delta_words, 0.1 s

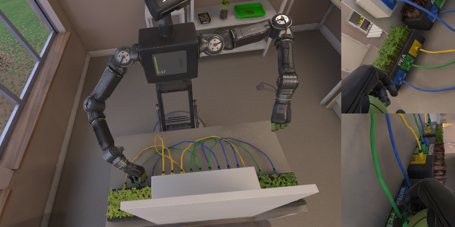R -260 1005 236, 5 76 -64, 100 0 7, 0, tips 18 36 106, 19 53 107, 7 43 72, -10 40 64, -21 39 57. L 421 843 457, 18 98 -6, 36 -1 93, 12, tips 17 -28 107, 17 -67 108, 6 -43 74, -10 -40 66, -21 -39 59. Base. Camera 1035, -8 83 55, 100 10 0

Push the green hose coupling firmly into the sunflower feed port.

R up 1 away 1t503521487i505481484m500500497r500500497l501500498 L right 0 tipaway 0 close 1t500500500i500500500m500500500r500500500l501500500 B500500500
